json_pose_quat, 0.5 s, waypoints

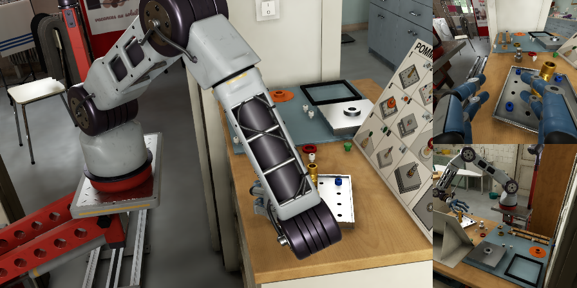R 652 -223 65, 0 93 -38, 100 1 0, 61, tips 18 -41 149, 18 36 150, -18 36 149, -18 -38 149. Base. Camera 520 -952 600, 2 87 -48, 99 -8 -11
{"arm": {"position": [0.652, -0.223, 0.065], "rotation": [0.395, -0.584, -0.589, -0.395], "gripper": 0.061, "thumb": [0.018, -0.041, 0.149], "index": [0.018, 0.036, 0.150], "middle": [-0.018, 0.036, 0.149], "ring": [-0.018, -0.038, 0.149]}, "base": [0.000, 0.000, 0.000]}

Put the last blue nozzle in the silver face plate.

{"arm": {"position": [0.575, -0.124, 0.082], "rotation": [0.406, -0.482, -0.728, -0.270], "gripper": 0.089, "thumb": [0.018, -0.053, 0.146], "index": [0.018, 0.053, 0.147], "middle": [-0.018, 0.053, 0.147], "ring": [-0.018, -0.053, 0.147]}}
